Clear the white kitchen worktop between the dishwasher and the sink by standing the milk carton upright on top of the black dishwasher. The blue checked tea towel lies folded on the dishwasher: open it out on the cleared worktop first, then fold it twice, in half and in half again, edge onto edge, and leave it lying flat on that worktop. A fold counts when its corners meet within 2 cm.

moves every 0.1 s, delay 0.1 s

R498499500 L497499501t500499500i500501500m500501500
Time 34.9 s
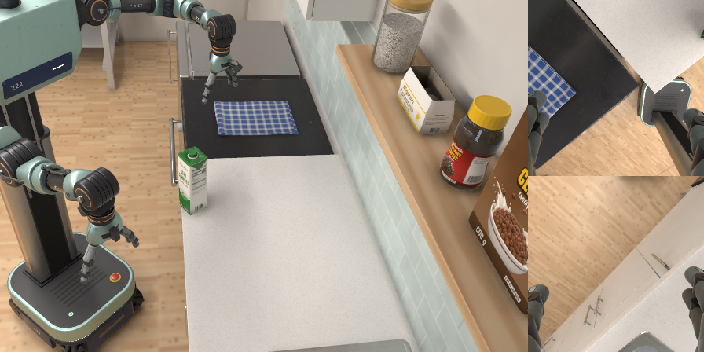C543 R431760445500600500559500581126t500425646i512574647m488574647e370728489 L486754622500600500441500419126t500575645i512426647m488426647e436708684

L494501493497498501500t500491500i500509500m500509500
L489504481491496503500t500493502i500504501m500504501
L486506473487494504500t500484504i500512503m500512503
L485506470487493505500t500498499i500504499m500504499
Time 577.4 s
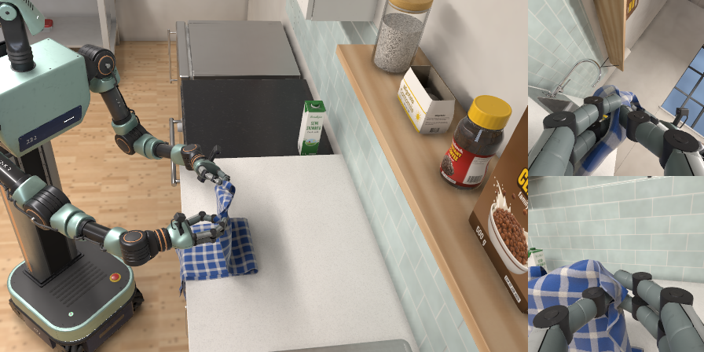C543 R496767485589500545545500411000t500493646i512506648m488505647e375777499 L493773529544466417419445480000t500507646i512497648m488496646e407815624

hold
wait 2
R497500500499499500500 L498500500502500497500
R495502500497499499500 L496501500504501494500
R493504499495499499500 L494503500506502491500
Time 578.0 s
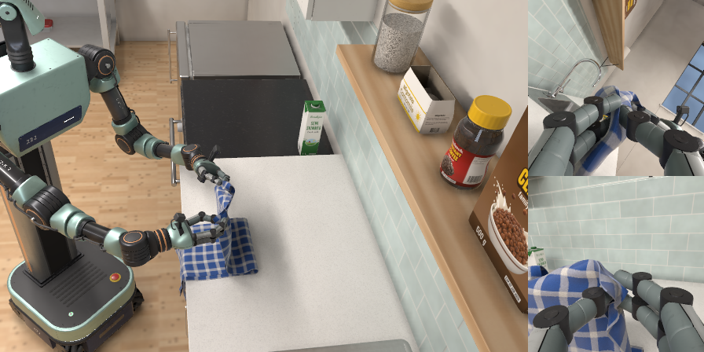C543 R495767485589501545545499411000t500493646i512506648m488505647e375777499 L493773529542466416417448479000t500507646i512497648m488496646e407815625

R491506498493498499500 L493505499509502489500
R490506498492497499500 L492507499511501487500
R489507498492496499500 L491506499511502485500
R489507498491497499500 L491507499511502485500
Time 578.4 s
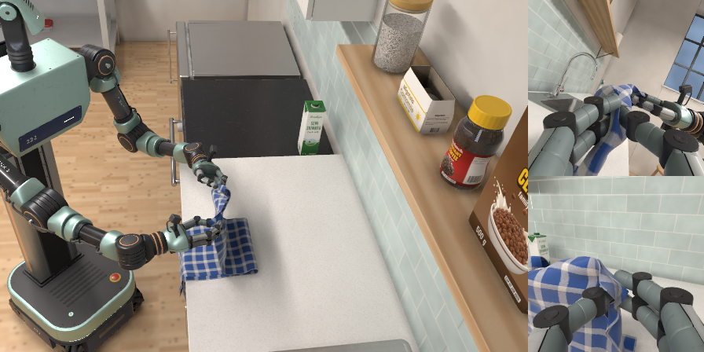C543 R492770484588505548548489413000t500493646i512506648m488505647e373779498 L490776529535471411409466475000t500507646i512497648m488496646e408814627

R489508498491497499500 L491507499511502485500
R489508498490496498500 L490507499511503485500
R489507498489495498500 L490507498510503485500
R488508497488495498500 L490507498510503484500
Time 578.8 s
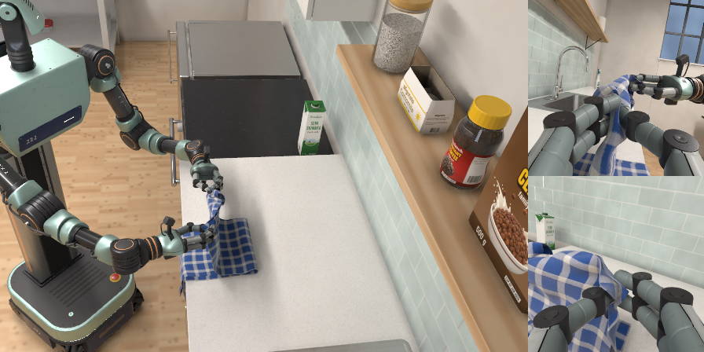C543 R488775483585510552553475419000t500493646i512506648m488505647e372780496 L486780528526479406403492475000t500507646i512497648m488496646e410814630

R488508497488495498500 L489508499510503484500
R488509498488494498500 L489507499509503485500
R488509498488494498500 L488508499509503485500
R488509498487494497500 L488509498509503486500
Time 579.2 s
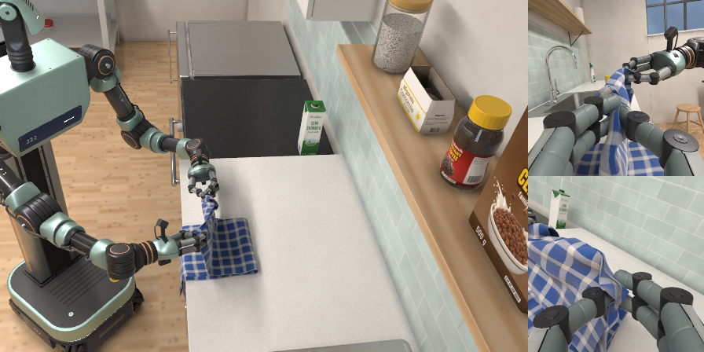C543 R483779482581518556558459429000t500493646i512506648m488505647e370780494 L482784527518488402404519480000t500507645i512497648m488496646e411813631

R487510498487494496500 L488509498509502487500
R487510498488493496500 L487509498508501488500
R486511498488493496500 L486510498508501489500
R487511498488493496500 L487509498508501489500
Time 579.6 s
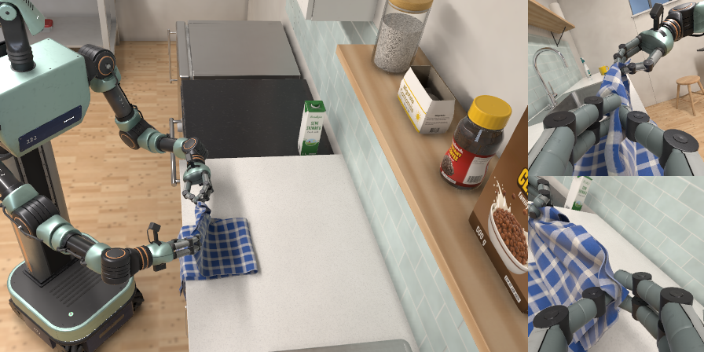C543 R478784481576525560562444445000t500493646i512506648m488505647e369780492 L476789526514498401409540486000t500507645i512497648m488496646e409814631

R488510498489494497500 L489509499507501490500
R491507498491495497500 L492506499505500493500
R494504499494497498500 L494503499503500496500
R497501500 L496501500502500498500
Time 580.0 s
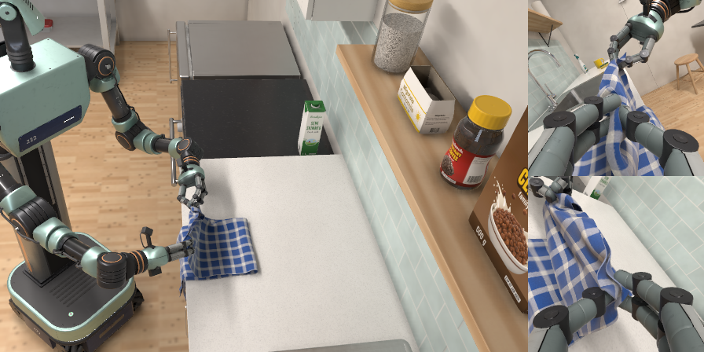C543 R473789480572530562563433459000t500493646i512506648m488505647e367781491 L472793525514505401415552491000t500507645i512497648m488496646e406815630

hold
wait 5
R499499500
hold
hold
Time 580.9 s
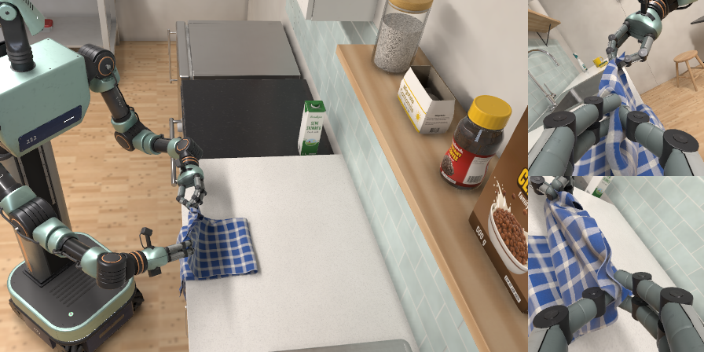C543 R473789480572531562563433460000t500493646i512506648m488505647e367781491 L472793525514506401416553491000t500507645i512497648m488496646e405815630

R497500500498499499500 L497501501501501499500
R495502499497497498500 L495503500501501498500
R493506499495496496500 L492505499502501497500
R492508498493495495500 L490507498504501496500
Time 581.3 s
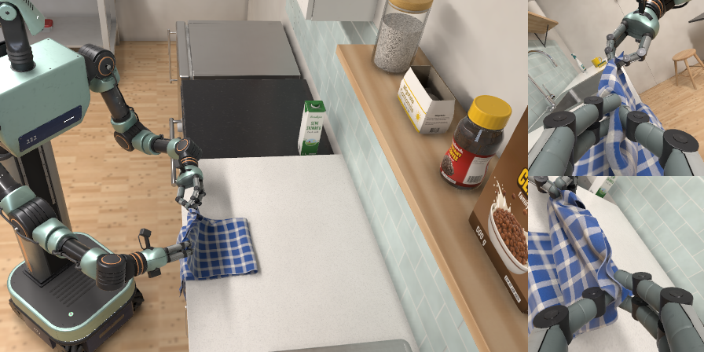C543 R472790480571531563562431464000t500493646i512506647m488505647e367781490 L471794525513507401416555493000t500507645i512497648m488496646e405815630

R490510497493495495500 L489508498504502495500
R489510497492494494500 L488509498504502495500
R489511498492494494500 L488510498504502495500
R490510498492494494500 L488509498504503495500
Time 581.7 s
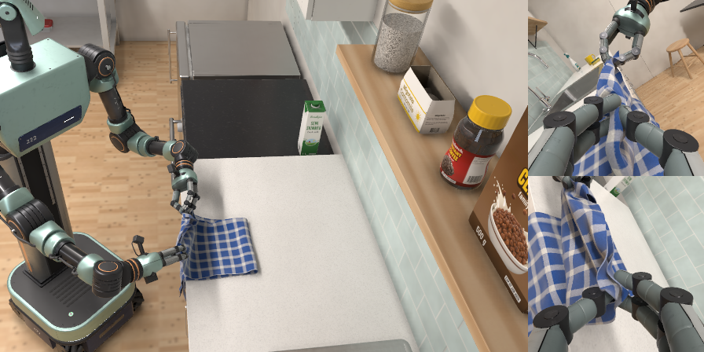C543 R468796479568533565559422478000t500493646i512506647m488505647e365782489 L466799523511512401421561498000t500507645i512497648m488496646e401817628

R490511498493495494500 L488509499504503496500
R489511498493495494500 L489510499503503496500
R489511498493495494500 L489510498503503497500
R489510498494496494500 L489509498503503497500
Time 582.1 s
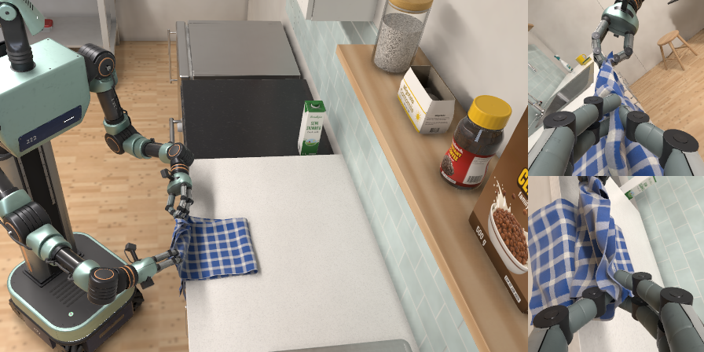C543 R464801478566534567552415491000t500493646i512506647m488505647e363783488 L461804522507516402425566505000t500507645i512497648m488496646e397817627

R489511498494496494500 L489510499503504497500
R490511498494495494500 L490511499502504497500
R490512498494495494500 L491510499502504498500
R490511498494496493500 L491510499502504498500
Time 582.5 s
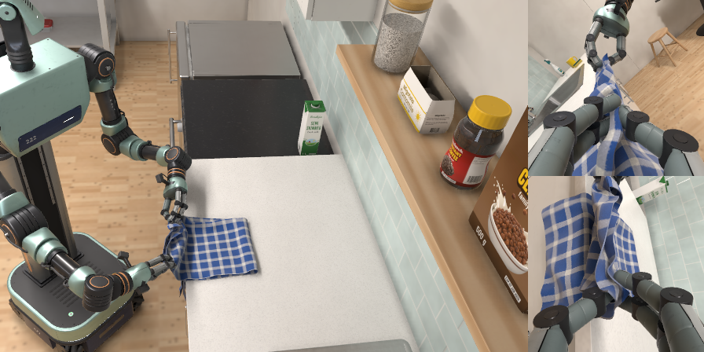C543 R460806477564534569545411503000t500493646i512506647m488505647e361785488 L457809521503519402428568511000t500507645i512497648m488496646e394818625

R491512498494496493500 L491510498502504498500
R492510499494496494500 L492509499502504498500
R494507499495497495500 L494507500502504499500
R496504500497498497500 L496504500
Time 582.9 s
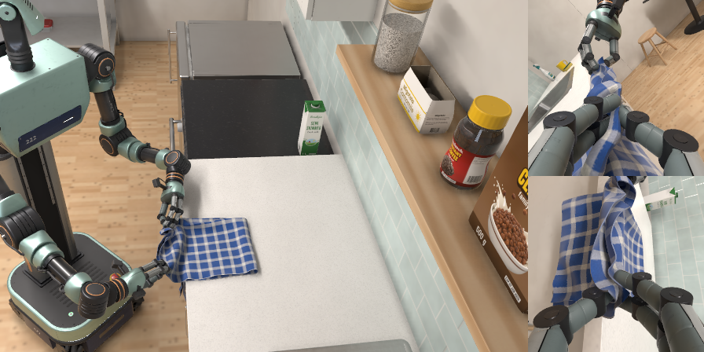C543 R457812476563534569535407513000t500493646i512506647m488505647e359787487 L453813520497522402431570518000t500507645i512497648m488496646e392818624

L498501500501501499500
R498500500
hold
hold
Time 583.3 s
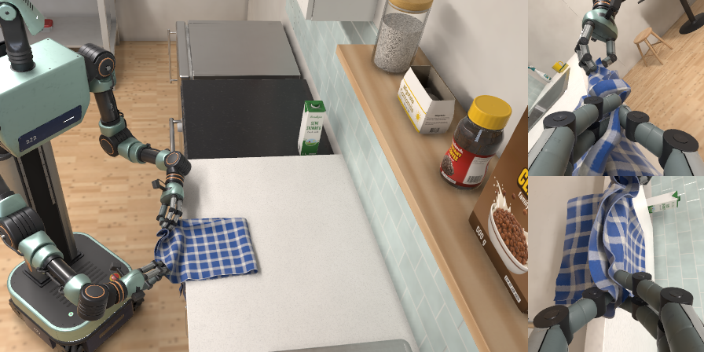C543 R456813476563534570534407515000t500493646i512506647m488505647e359787487 L453814520496523403432570520000t500507645i512497648m488496646e393818623

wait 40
Lt500483491
Rt500512493i500491495m500492495 Lt500490494i500508495m500506497
Rt500497498i500505498m500506498 Lt500504498i500494498m500493500
Rt500485499i500515499m500516499 Lt500516500i500482499m500483501
Rt500482500i500517500m500518500 Lt500518501i500481499m500482501
Rt500485501i500515501 Li500484500
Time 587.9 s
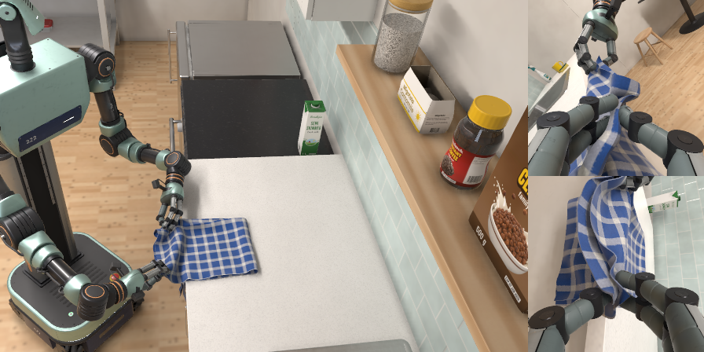C543 R456813475563534570534407515003t500489644i512510646m488510646e359787487 L453814520496523403432570520003t500511644i512492646m488490646e393818623

Rt500494501i500507501m500507501 Li500493500m500494500
Ri500502500m500502500 Lt500501500
Ri500501500 Lt500501500i500499500m500499500
R497498499 L498499504
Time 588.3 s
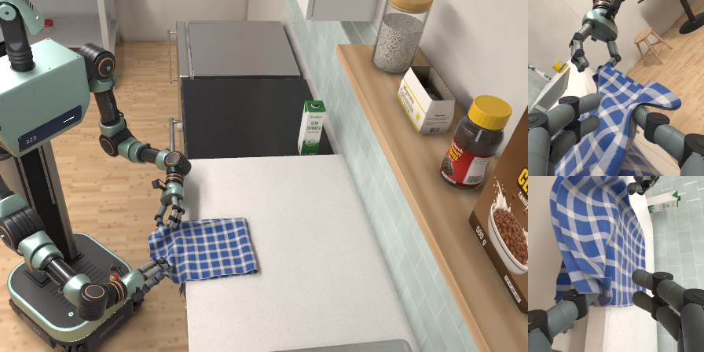C543 R456813475563534570534407515031t500475646i512523647m488523647e359787487 L453814520496523403432570520030t500525646i512477646m488477647e393818623

R495498495t500499500m500501500 L497498508m500499500
R491498490 L495498514
R488497487i500501500 L493498519t500501500i500499500m500499500
R487497485m500501500 L492498522
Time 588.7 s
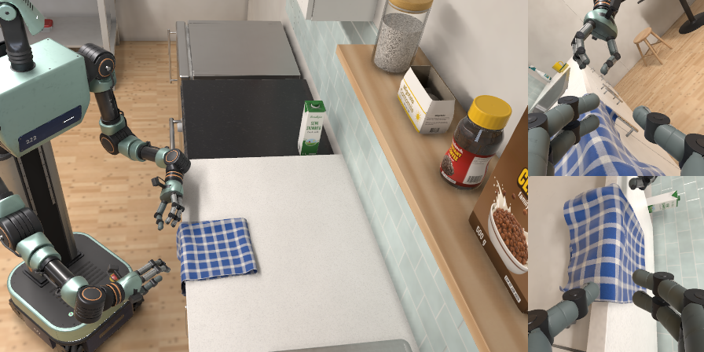C543 R454813473563534570534407515032t500475646i512524647m488524646e358786485 L452814523496523403432570520032t500525646i512476646m488476647e392818627

R486497483t500499500m500501500 L492497523i500499500m500499500
R486497483 L492497523
R487497484 L492498521
R490498488 L494498516
